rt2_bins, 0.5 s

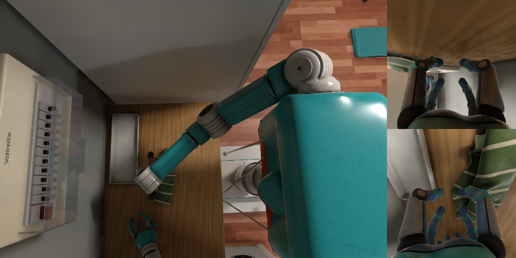R 523 -30 53, 20 -2 -98, -60 79 -14, 43, tips 0 -28 123, 28 0 123, 0 29 123, -28 0 123. L 554 132 44, 37 -67 -64, 40 74 -55, 46, tips 0 29 123, 29 0 123, 0 -30 123, -30 0 123. Base. Camera 337 -31 1111, -1 -18 -98, -100 5 0

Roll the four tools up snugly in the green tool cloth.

0 129 129 128 128 128 128 166 128 128 128 128 128 128 128 128 128 128 128 128 138 128 128 128 128 128 163 128 128 128 128 128 128 128 128 128 128 128 128 128 128 128
